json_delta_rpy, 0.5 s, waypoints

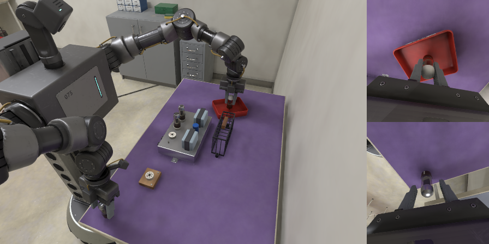R 362 -295 59, -4 -24 -97, 99 -17 0, 57. L 632 375 58, 0 0 -100, 100 -3 0, 26. Camera 722 -500 700, -27 69 -67, 94 34 -3

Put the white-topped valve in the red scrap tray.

{"right": {"position": {"x": 1.0, "y": 0.6, "z": -7.1}, "rotation": {"roll": 0.1, "pitch": -0.1, "yaw": 0.0}}, "left": {"position": {"x": 0.3, "y": 0.4, "z": -4.9}, "rotation": {"roll": -0.1, "pitch": -0.3, "yaw": 0.0}, "grip": 0.00}}
